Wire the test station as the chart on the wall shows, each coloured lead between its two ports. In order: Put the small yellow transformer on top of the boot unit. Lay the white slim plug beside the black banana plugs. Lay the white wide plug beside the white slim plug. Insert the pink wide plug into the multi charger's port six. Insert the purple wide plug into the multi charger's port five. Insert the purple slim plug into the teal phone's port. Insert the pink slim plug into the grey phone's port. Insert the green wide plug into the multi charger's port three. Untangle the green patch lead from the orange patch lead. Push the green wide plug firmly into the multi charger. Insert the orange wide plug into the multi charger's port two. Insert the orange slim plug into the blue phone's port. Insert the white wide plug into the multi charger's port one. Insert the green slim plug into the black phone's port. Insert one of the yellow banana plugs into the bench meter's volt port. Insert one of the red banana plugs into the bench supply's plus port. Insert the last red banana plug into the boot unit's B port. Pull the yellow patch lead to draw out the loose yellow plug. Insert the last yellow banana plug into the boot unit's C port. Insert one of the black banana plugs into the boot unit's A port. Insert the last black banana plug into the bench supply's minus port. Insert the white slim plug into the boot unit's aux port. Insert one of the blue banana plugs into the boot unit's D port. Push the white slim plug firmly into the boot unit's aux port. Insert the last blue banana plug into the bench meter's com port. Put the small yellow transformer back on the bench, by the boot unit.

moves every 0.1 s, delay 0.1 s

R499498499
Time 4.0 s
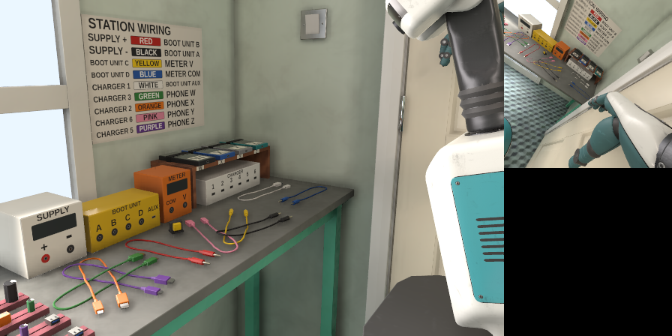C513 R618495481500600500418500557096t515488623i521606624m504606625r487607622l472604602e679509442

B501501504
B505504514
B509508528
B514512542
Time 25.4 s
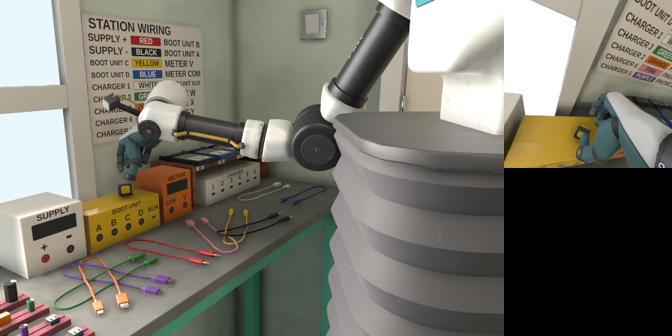C513 R427558478471596495449489585023t517521607i516574608m506544574r490540566l478540559e530529435

hold
hold
B499499498
B494495491
B488489479
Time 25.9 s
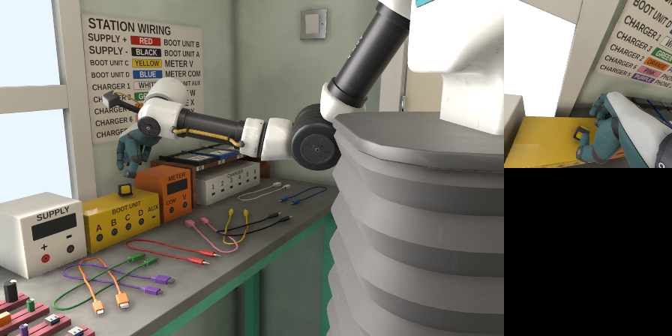C513 R427557478472596495449490585023t517521607i516574608m506544574r490540566l479539560e530529436

B481483468
B476478458
B471475451
R501498499 B468473446
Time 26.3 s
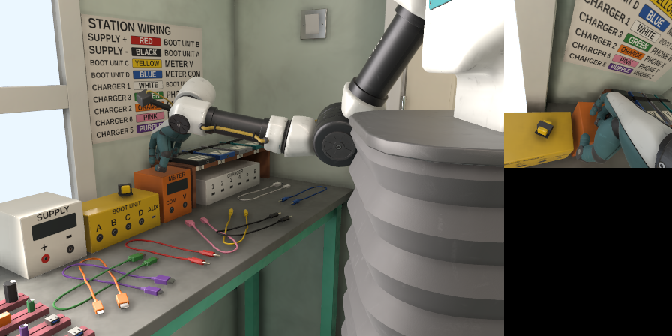C513 R445558495471596497457490589023t517521607i516574608m506544574r490540566l479539560e545529445

B467472445
B469473447
B472476453
B477480460
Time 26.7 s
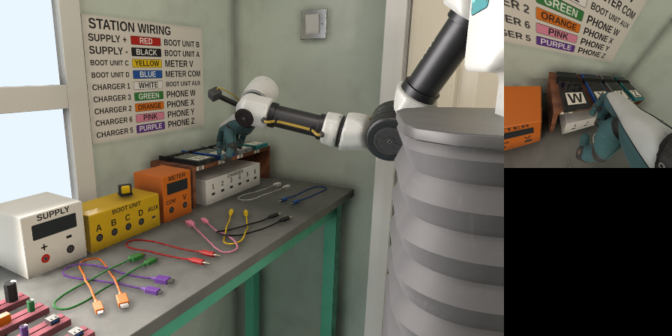C513 R483557523471596502471490595023t517521607i516574608m506544574r490540566l479539560e572529457

B483485469
B489490481
hold
hold
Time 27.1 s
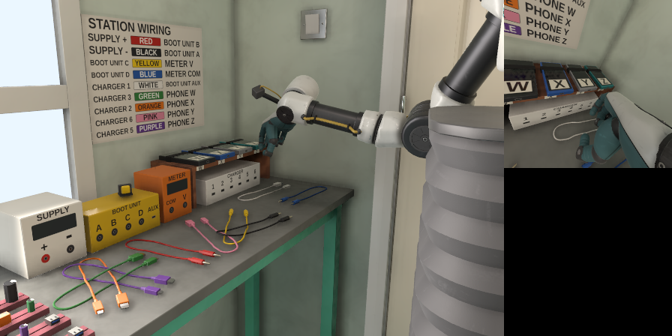C513 R507557536471596504480490597023t517521607i516574608m506544574r490540566l479539560e589529462

hold
hold
hold
hold
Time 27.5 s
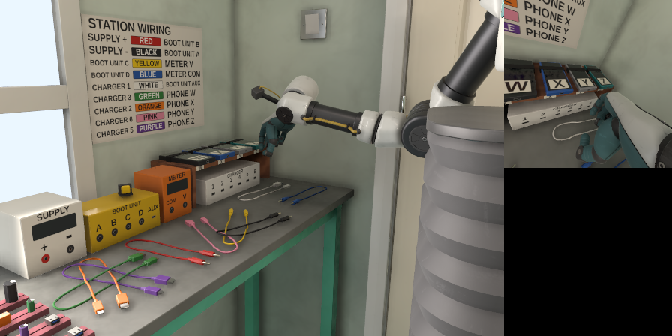C513 R506558536471596505480490597023t517521607i516574608m506544574r490540566l479539560e590529462

hold
hold
hold
R504501504t500503500i500498500
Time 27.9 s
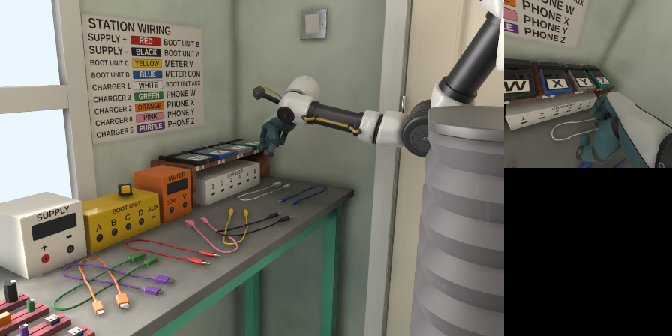C513 R507558536471596504480490598023t517521607i516574608m506544574r490540566l479539560e590529462

R509505511t500503499i500497499m500500499l500500499
R519512521500499500500t500503500i500496500m500499500l501500500
R526517528t500501499i500498499m500500499l500500499
R532521536500498500500t500501500i500498500m500500501l500500501
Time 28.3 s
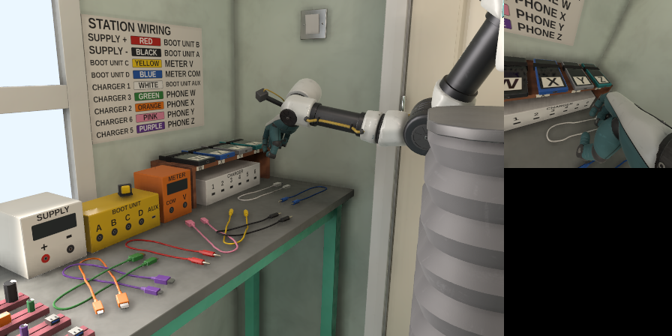C513 R510560540471596504480490597019t517523606i517571607m506543574r490540566l479539559e592528465

R532522539500498501500i500498500m500501500l499500500
R533522539500497500500i500499501l500500501
R531522537t500501500i500498500m500500499l500500499
R527522532501498500500i500501500m500499500l501500500
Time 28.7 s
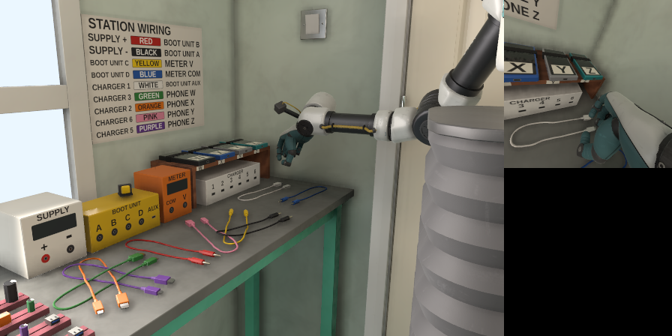C513 R522570556471596503477490597017t517524606i517569608m506544574r490540566l478539560e599524473

R522524524i500501500
R514520514i500501500m500500501
R508515506t500499500
R503507501
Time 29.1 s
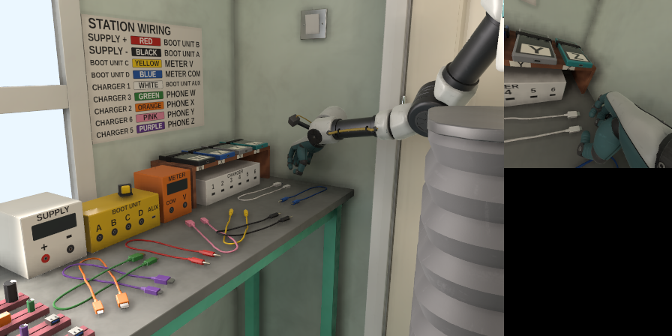C513 R530579567471596502475490596016t517525606i517569608m506543574r490540566l479539559e598520477

hold
R500498499
hold
hold
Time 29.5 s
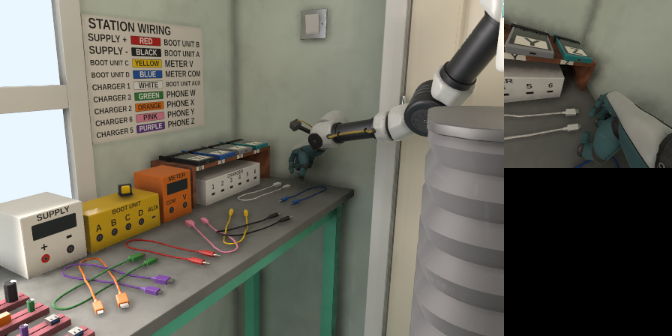C513 R531581567471596503475490596017t517525606i517569608m506544575r490540566l479539559e596520477

R495504496500499500500t500501500i500499500
R490510494500498500500t501504499i501496498m500500498r500501499l500500499
R486515493500498500500t500501500i500499500m500500499r500501500l499500500
R487515494501498500500t500504499i500496499m500500498r500500499l500500499
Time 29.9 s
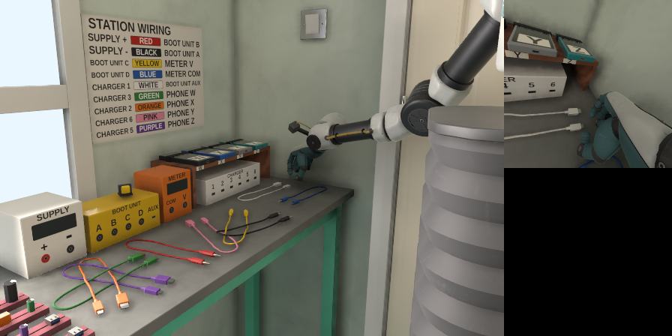C513 R529584567471596502474490596015t517526606i517568607m506544574r490540566l479539559e593520476

R491514496t500499501i500500501m500500501r500500501l500500501
R496513497t500503499i500497499m500500499r500500499l501500499
R500509498500500500500t500500501i500499500m500500501r500500501l500500501
R501505497t501503499i501496499m500500499r500500499l500500499
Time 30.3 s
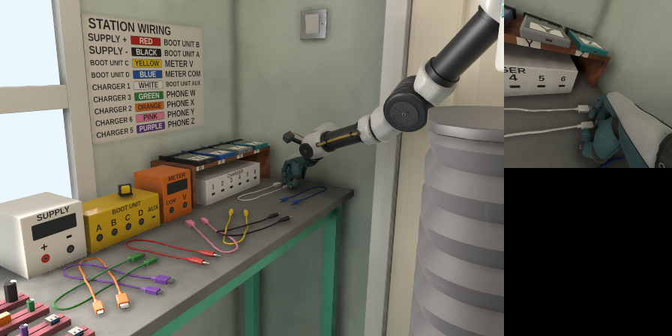C513 R525590566471596502472489595012t517528606i517566607m506543573r490540566l479539559e584517476

R502502497t501499501i500501501m500500501r500500501l500500501
Rt500498502m500500501
hold
Rt499502502i500495500
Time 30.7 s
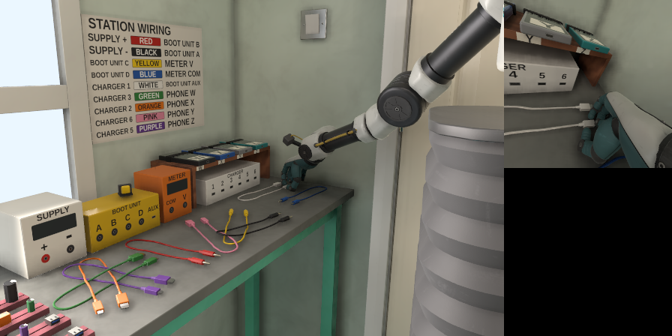C513 R525591565471596502472489595010t518530604i518565607m506543574r490540566l478539560e581515476

Ri500495500
Rt500503501i501495500
Rt500503501i501495500
R501501498i501495500
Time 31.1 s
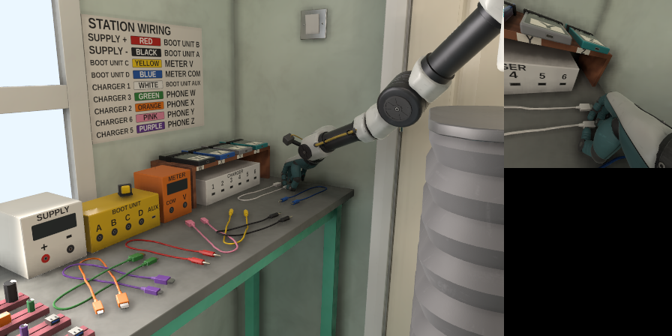C513 R525591565471596502472489595006t518531605i518561608m506543574r490540566l479539560e581515476

R501498498t500499501i500499499
R501495498t500501500i500498498m500500498r500500498l500500498
R501491498t500505498i501495496m500500497r500500497l501500497
R501486498t500504498i501496498m500500497
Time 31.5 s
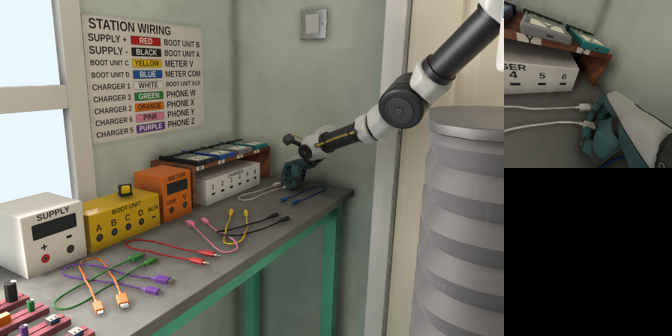C513 R525591565471596502472490595004t518532606i519559607m506543574r490540566l478539559e583516476

R501482498t500503499i500497500m500500497r500500497l501501497
R501481498m500500497r500500497
R500486499m500500497r500500497l500500498
R500493499m500500497r500500497l500500498
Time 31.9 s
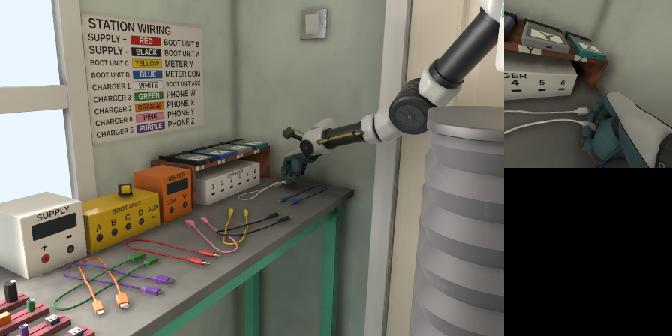C513 R526586565471596502472489595002t518534606i518558608m506544569r490540562l479540556e588519476

Rm500500497r500501498
hold
Rm500501499r499501499l500501499
hold
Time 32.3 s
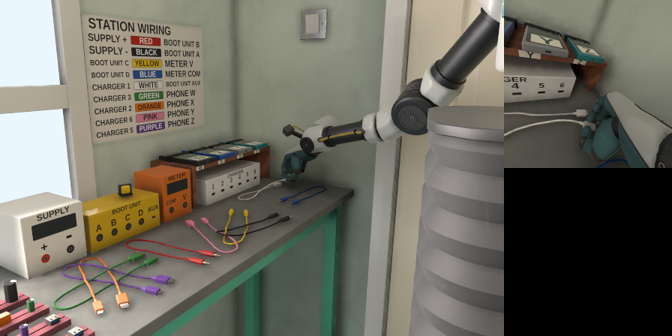C513 R525585565471596502472489595002t518534606i518558608m507544565r490541559l478541553e589519476

hold
R501496498
hold
R501497499
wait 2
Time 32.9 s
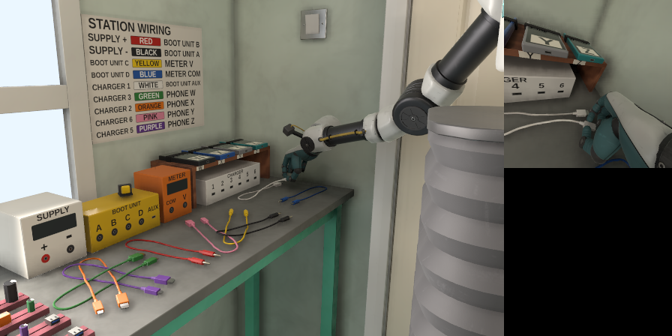C513 R526585565471596502472489595002t518534606i518558608m507544565r490541558l478541553e589519476

hold
R501490496500502500500r500501499
R501481493500506501500t500504498i501495498m500500499
R502467490500510501500l500501499
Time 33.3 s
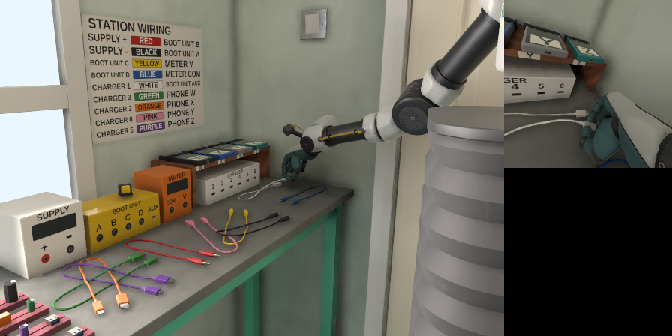C513 R525584565471596502473490596002t518534606i518558608m507544565r490541558l478541553e590519476

R503457488500514502500r500501499
R503450486500516503500t500505497i501494497m500500499
R503450485499517504500t500506497r500501499l500500499
R503449484499517506500t500507496i501493496m500501499
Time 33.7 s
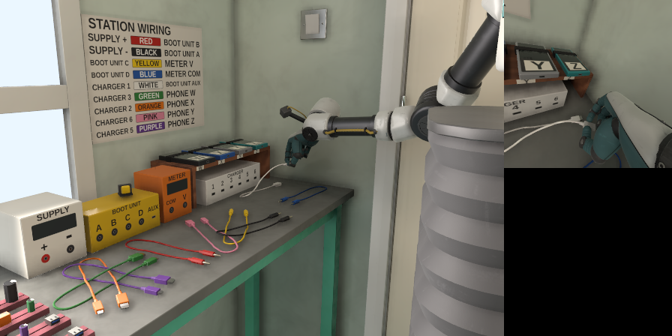C513 R526570562469595507490489599002t518534606i518558608m507544564r490543557l478542552e600523474

R503449482500517507500t501508496i502492496r500500499
R504450481501517508500t501509495i502491495m500500499
R505451480502516509500t501510495
R505451480502517510500i501490495
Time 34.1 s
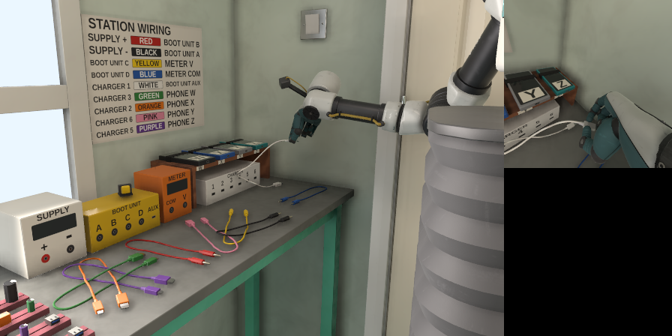C513 R528551556463592515513489599003t518534606i519557608m507545563r490543556l478542551e605524474

R505453480503517511500
R505454478504517512500
R506454476505517513500
R506454475506517513500
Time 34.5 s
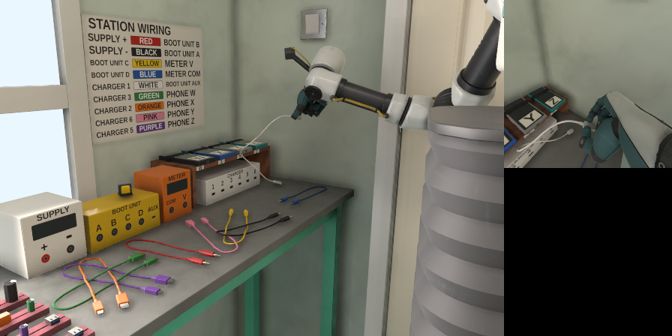C513 R530532549455585528537489592002t518534606i518557609m507545563r490543556l478542551e608524474

R505454475507516512500
R505454473508515512500
R505454472509514511500
R506456470509513510500
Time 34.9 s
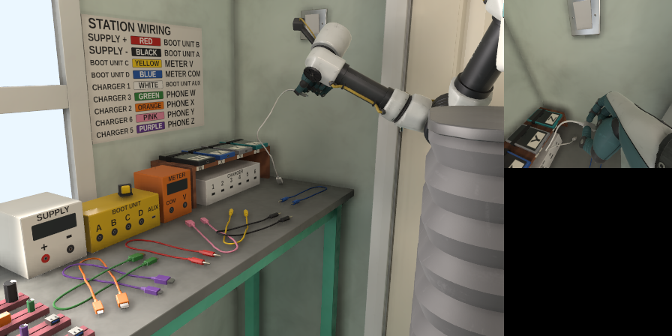C513 R532515540449573545557490581002t518534606i518557609m507545563r490543556l478542551e603527469

R506458469509512510500
R507461467509510509500
R506463465509507509500
R506465461509503508500
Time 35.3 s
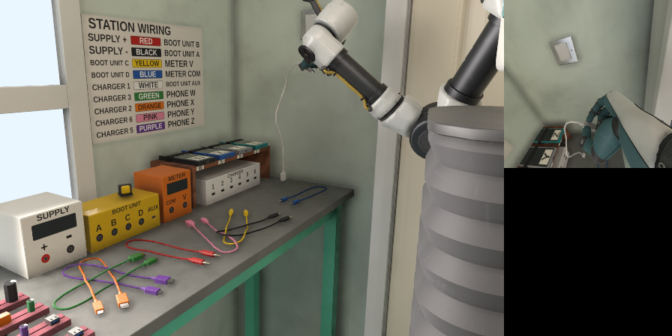C513 R535498529448560561571490570002t518534606i518557609m507545563r490543556l478542551e592531460

R504469460509501507500
R499483466506499505500
R492499476503498502500
R482517494496496496500
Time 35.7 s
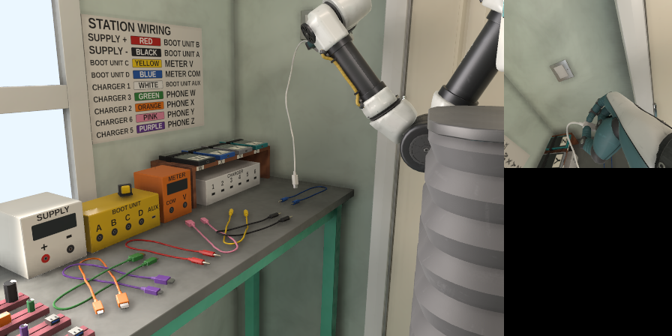C513 R537487515445548568574490567002t518534606i518557609m507545563r490543556l478542551e583534445

R475528510490495491500t500508496i501493497
R469531520487494487500t500505497i501496498
R467532521486493485500t501506497i501495498
R467531520486493485500i501494497
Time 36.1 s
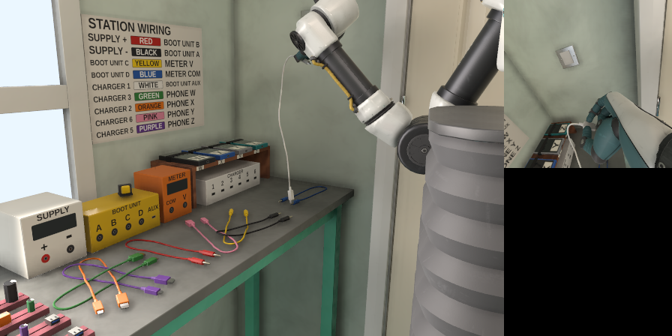C513 R529497516446559560569490572002t517534606i518557609m507545563r490543556l478542551e580533444

R469531520487494486500t501507496i501493496
R470532519489495487500t501508495i502492495
R471535518491495489500t501509495i502491495
R472536515493496491500t501510494i502490494
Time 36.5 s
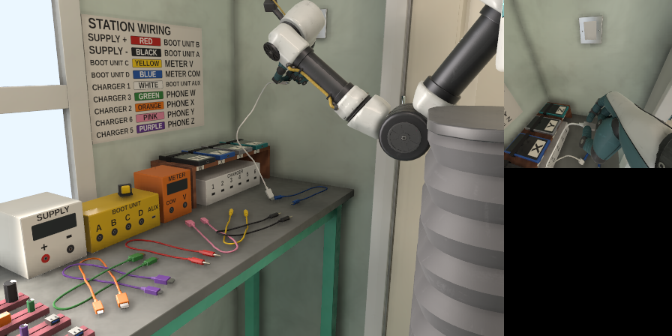C513 R516511524456578544561490579002t518534606i518557609m507545563r490543556l478542551e573528450

R474536514495497493500t501510495
R473537512496497494500
R474538511497498496500
R476537509498499497500
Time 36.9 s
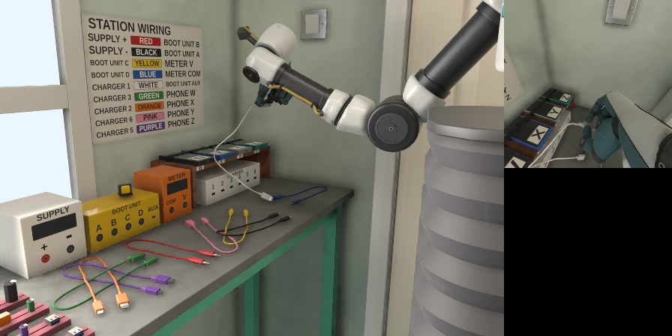C513 R505526530463586536556490582002t518534606i519557609m507545563r490543556l478542551e568524452

R480535507499499499500
R485526504
R490519502
R494508500
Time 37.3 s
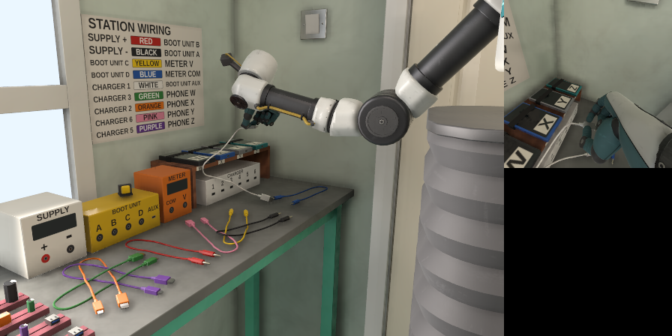C513 R497540533466588533554490583002t518534606i519557609m507545563r490543556l478542551e564522452

R498502499t501507496i501493496
Rt501505497i501495497
hold
hold
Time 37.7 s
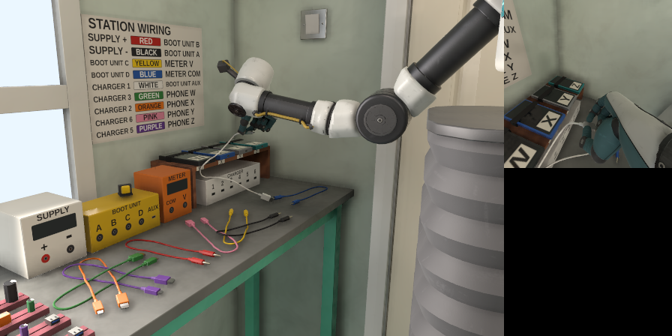C513 R495543533465588533554490583002t518534606i518557609m507545563r490543556l478542551e564521452

Rm500500501l501500500
hold
hold
hold
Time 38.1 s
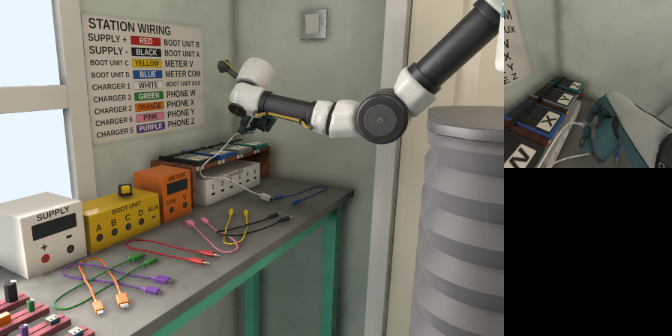C513 R495543533465588533554490584002t518534606i519557609m507545563r490543556l478542551e564521452

hold
R501498498500500499500
R503500494499501498500
R505503489498502497500
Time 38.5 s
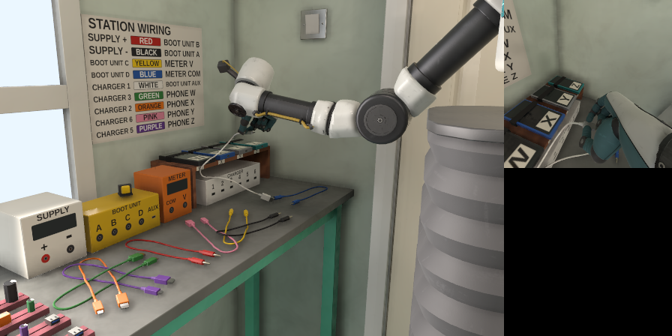C513 R496543533466588533554490583002t518534606i519557609m507545564r490543556l478542551e564521452

R509509482496502495500
R513514476495503493500
R516519473495502492500
R518522472495502492500
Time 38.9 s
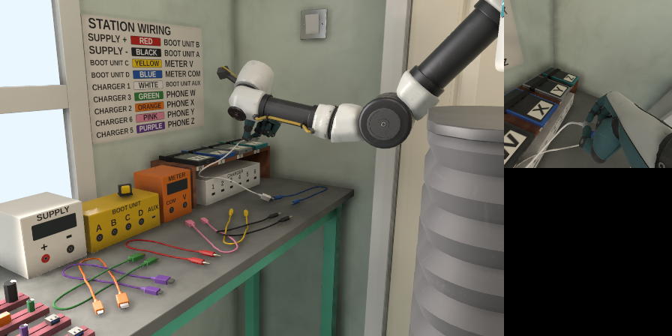C513 R500548526473592529556490582002t518534606i519557609m507545564r490543556l478542551e564523449

R518524474495502493500
R518526476496501495500
R519529478498501497500
R520531479499500498500
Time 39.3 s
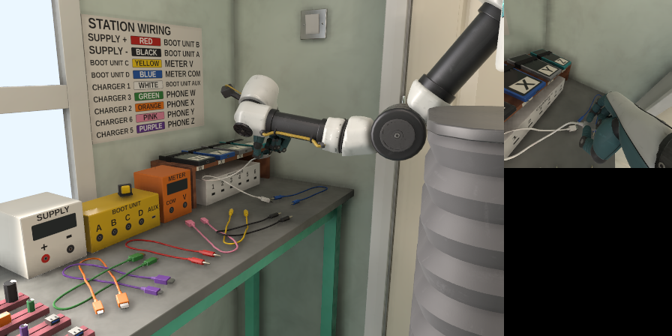C513 R507558517482595525557490582002t518534606i519557609m507545564r490543556l478542551e568528443

R520531480
R519531482
R518533484500499500500
R517535486
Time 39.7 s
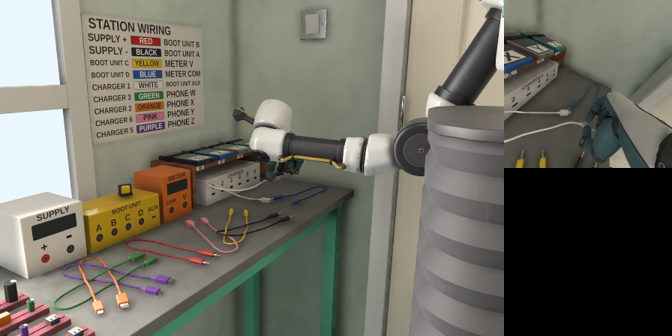C513 R515571510483596524556489582002t518534606i519557609m507545564r490543556l478542551e577533437

R515535489
R513532491500499500500
R510526493
R508520494500499500500
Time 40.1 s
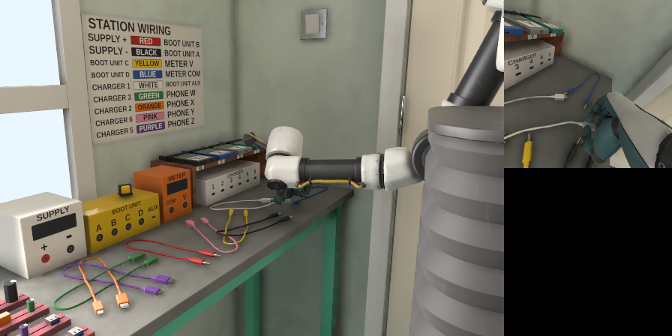C513 R521584506483596524555489583002t518534606i519557609m507545564r490543556l478542551e583537433

R504514496
R502509498
R501505499
R501503499
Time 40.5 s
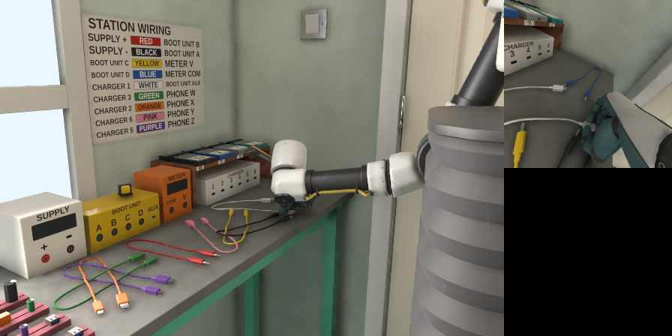C513 R522590505482596524555489583002t518534606i519557609m507545564r490543556l478542551e585537432

hold
Ri501494497
Rt501506498i501493497m500500499
Rt501507497i501492496
Rt501508496
Rt500504498i500495498
Rt501500500i501500500m500500501
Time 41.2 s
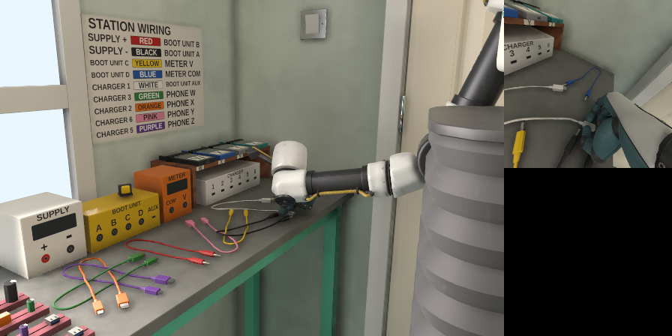C513 R522590505482595524555489583002t518534606i518558609m507545563r490543556l478542551e585537432

Rt500498500i500502500
Rt500495501i500504500
Rt499492502i499508500m500499503r500499502l500499501
Rt499494502m500499506r500498504l500499504
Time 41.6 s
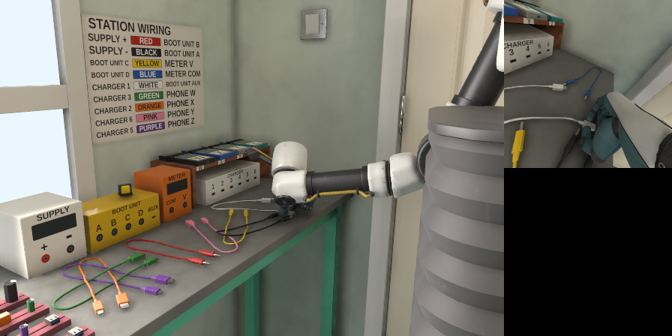C513 R522591505482596524555490583005t518532606i518560609m507545564r490543556l478542551e586537432

Rt499495501m500499507r500499503l500499503
Ri500500499m500500506r500499506l501499505
R500499499m500500504l500500503
R500497499t499498501m500500503r500499505l500500503
